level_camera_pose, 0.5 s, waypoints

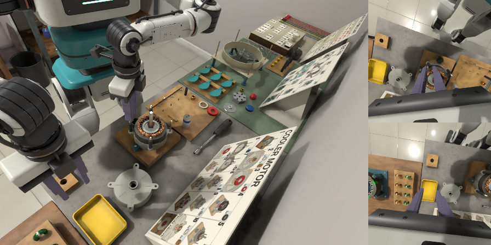R -187 483 189, 0 100 0, 64 0 77, 40. L -102 513 443, 0 100 1, 21 0 98, 20. Base. Camera 654, 10 76 64, 99 -13 0
R453621297500600500564500577040 L475628361500600501521500598020 B500500500

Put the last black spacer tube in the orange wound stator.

L497630391500600501521499598024
